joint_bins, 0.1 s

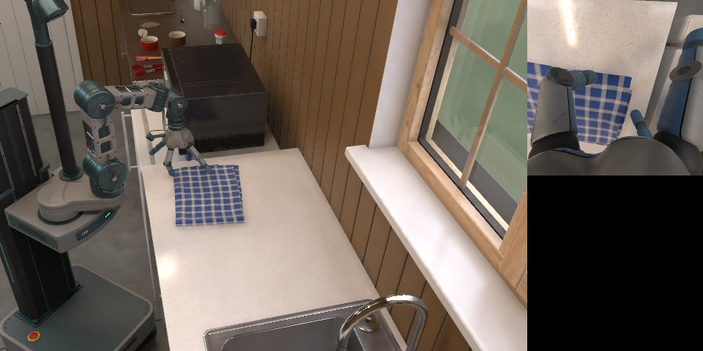R joints -39 -31 -7 123 7 64 -29, 306 355 42, 5 -2 -100, -5 100 -2, 89, tips 0 -53 158, 124 0 138, 0 56 157, -124 0 138. Torso joints 530. Camera 1322 -915 1250, -37 70 -61, 87 50 5

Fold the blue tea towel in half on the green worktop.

131 126 128 128 124 129 118 108 128 131 128 128 128 128 128 125 128 128 128 128 128
